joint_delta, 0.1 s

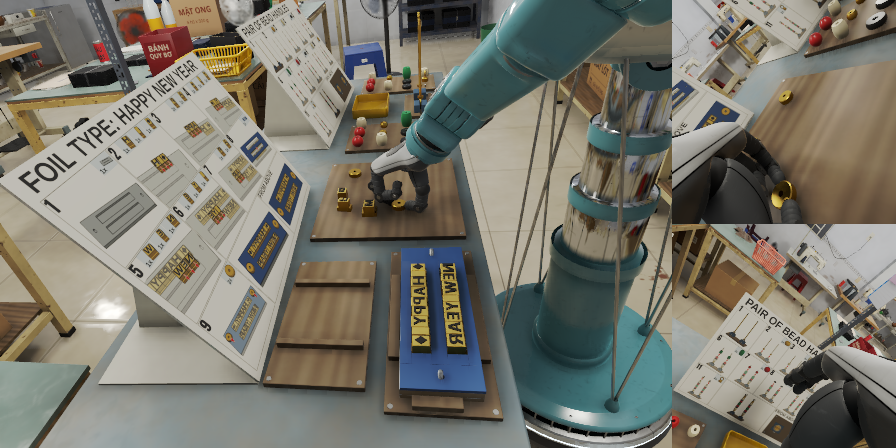R joints 42 8 -35 118 8 -114 38, 464 -89 320, 0 0 -100, 100 0 0, 96, tips 15 -12 123, 21 106 124, 4 106 125. L joints 26 57 -80 103 -6 -37 78, 343 261 -4, 0 0 -100, -97 23 0, 9, tips 18 -29 106, 18 -64 107, 6 -43 66. Torso joints 426. Base. Camera 170 821 379, 38 -73 -56, -92 -38 -13

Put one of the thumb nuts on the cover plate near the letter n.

R500500500499500500500500 L500499500498501501500498t500500499i500501500m500500499 B500500500
